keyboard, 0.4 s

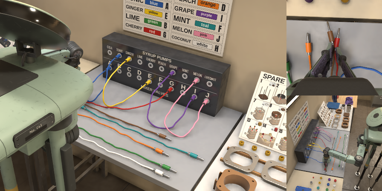R -334 892 1452, -20 97 13, 51 -1 86, 8. Base. Camera 923, 2 52 85, 100 -4 0

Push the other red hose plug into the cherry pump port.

> r2 x8
